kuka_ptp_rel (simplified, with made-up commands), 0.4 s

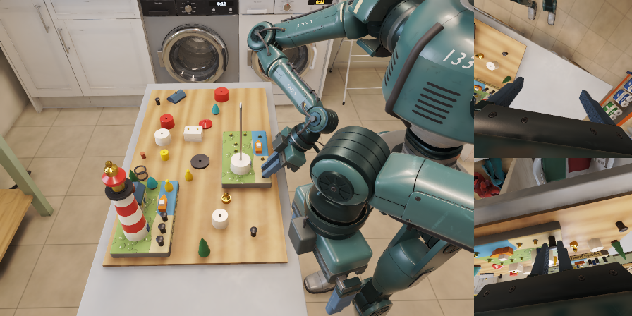R joints 62 38 -110 132 15 -95 116, 347 -143 918, 58 -13 -81, 22 98 0, 17. L joints 124 53 -118 111 -71 84 -128, 420 240 1148, 0 0 -100, 0 100 0, 110. Torso joints 503. Base. Camera 582 421 1595, -18 -67 -72, -96 27 -1

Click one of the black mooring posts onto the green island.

R: PTP_REL {A1 -0.10, A2 -0.29, A3 -0.11, A4 -0.18, A5 -0.15, A6 -0.42, A7 0.01}
R: GRIP(31.6)
L: PTP_REL {A1 -0.05, A2 0.00, A3 -0.03, A4 0.00, A5 -0.05, A6 -0.06, A7 0.00}
